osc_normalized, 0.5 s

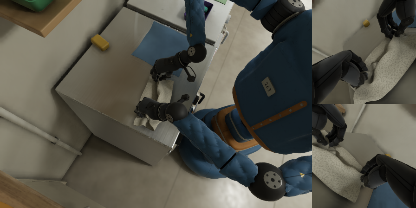R 467 -281 881, 3 -2 -100, 90 -43 3, 0, tips 17 46 120, 25 63 125, 6 60 124, -13 55 121. L 567 -146 872, 0 -1 -100, -62 79 -1, 2, tips 18 -42 119, 25 -60 122, 6 -60 122, -14 -61 121. Camera 694 107 1618, -21 -34 -92, -94 32 9

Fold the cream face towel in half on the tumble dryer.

[0.000, 0.000, 0.000, 0.000, 0.000, 0.000, 1.00, 0.000, 0.000, 0.000, 0.000, 0.000, 0.000, 0.000, 0.000, 0.000, 0.000, 0.000, 0.000, 0.020, -0.027, -0.002, 0.000, 0.000, 0.000, 1.00, 0.000, -0.029, -0.002, 0.000, 0.028, -0.005, 0.000, 0.029, 0.003, 0.002, 0.027, 0.000]
